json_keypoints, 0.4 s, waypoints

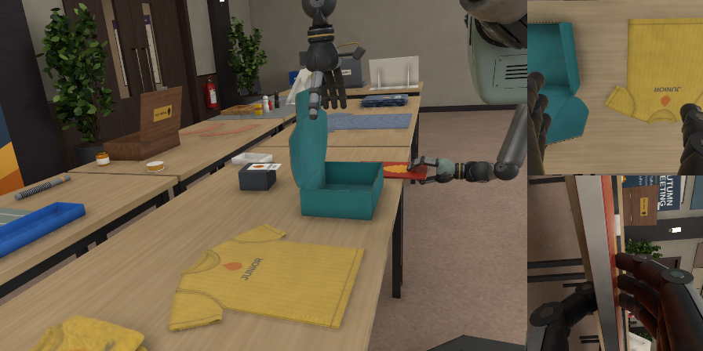R 283 -431 7, 100 -2 0, 0 0 100, 3, tips 0 -13 145, 23 8 147, 0 8 147, -23 8 146. L 444 169 343, -1 1 -100, 8 100 1, 126, tips 0 76 145, 23 -74 147, 0 -74 147, -23 -74 147. Base. Camera 195 1087 480, 40 -87 -30, -92 -39 -9
{"right": {"points": [163.5, -428.1, 6.7, 283.5, -430.5, -4.8, 283.5, -430.5, 18.3], "thumb": [0.0, -13.1, 144.7], "index": [23.0, 7.7, 146.8], "middle": [0.0, 7.7, 146.6], "ring": [-23.0, 7.7, 146.4]}, "left": {"points": [444.4, 168.3, 462.7, 449.3, 241.9, 343.1, 438.2, 96.2, 342.2], "thumb": [0.0, 75.7, 144.9], "index": [23.0, -74.1, 146.5], "middle": [0.0, -74.1, 146.5], "ring": [-23.0, -74.1, 146.5]}, "base": [0.0, 0.0, 0.000]}

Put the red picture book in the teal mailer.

{"right": {"points": [165.9, -429.1, 22.2, 285.9, -431.6, 12.1, 285.9, -431.6, 32.1], "thumb": [0.0, 15.8, 127.9], "index": [23.0, -7.7, 139.0], "middle": [0.0, -6.1, 139.7], "ring": [-23.0, -7.4, 139.2]}, "left": {"points": [443.3, 167.8, 463.3, 448.2, 241.5, 343.7, 437.1, 95.8, 342.8]}, "base": [-0.8, 0.0, 0.000]}
